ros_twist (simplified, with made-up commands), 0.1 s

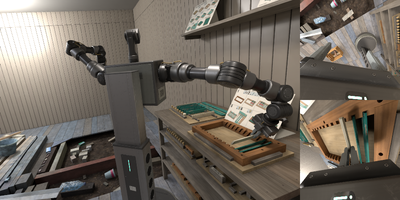R 20 -692 103, 43 37 -82, -62 -54 -57, 7. L 335 493 398, 0 0 -100, 0 -100 0, 110. Base. Camera -955 -550 560, 88 41 -24, 39 -91 -11

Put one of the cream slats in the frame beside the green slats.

right_twist: {linear: {x: 0.000, y: 0.000, z: 0.000}, angular: {x: 0.00, y: 0.00, z: 0.00}}
right_gripper: {position: 0.000}
left_twist: {linear: {x: 0.000, y: 0.000, z: 0.000}, angular: {x: 0.00, y: 0.00, z: 0.00}}
left_gripper: {position: 0.110}
cmd_vel: {linear: {x: 0.000, y: 0.000}, angular: {z: 0.00}}
